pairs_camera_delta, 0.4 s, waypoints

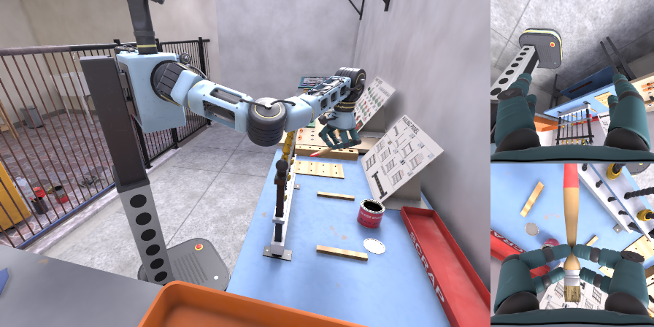R 300 -44 786, -1 89 45, -46 -40 79, 1, tips 19 -9 108, 19 8 108, -19 17 107, -19 -18 108. L -297 -375 1388, 24 96 15, 84 -28 47, 112, tips 18 66 131, 19 -66 131, -19 -66 131, -19 66 131. Base. Camera 618, -3 -88 -47

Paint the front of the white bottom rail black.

R: position x=+4 y=+3 z=+0 rotation rx=+0.0 ry=-0.1 rz=+0.1 grip=-1 thumb thumb_x=+0 thumb_y=+10 thumb_z=-9 index index_x=+0 index_y=-14 index_z=-14 middle middle_x=+0 middle_y=-17 middle_z=-13 ring ring_x=+0 ring_y=+18 ring_z=-14 | L: position x=+4 y=+0 z=-2 rotation rx=+0.1 ry=-0.1 rz=+0.2 thumb thumb_x=+0 thumb_y=+0 thumb_z=+0 index index_x=+0 index_y=+0 index_z=+0 middle middle_x=+0 middle_y=+0 middle_z=+0 ring ring_x=+0 ring_y=+0 ring_z=+0 | base forward=+43 left=-64 turn_left=-0.2
